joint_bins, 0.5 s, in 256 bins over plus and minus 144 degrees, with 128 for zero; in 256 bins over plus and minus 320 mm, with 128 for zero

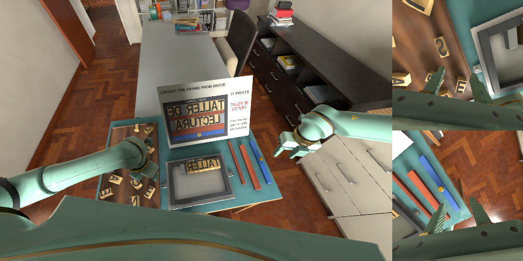R joints 94 55 -123 108 -120 69 -143, 404 -299 130, 0 0 -100, 0 -100 0, 50. L joints 16 49 -53 126 73 -110 78, 271 221 67, 1 0 -100, -30 -95 0, 53. Torso joints 409. Base. Camera 114 10 654, 56 8 -83, 13 -99 0

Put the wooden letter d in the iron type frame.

128 128 128 128 128 128 128 115 123 138 129 130 124 140 109 122 128 128 128 128
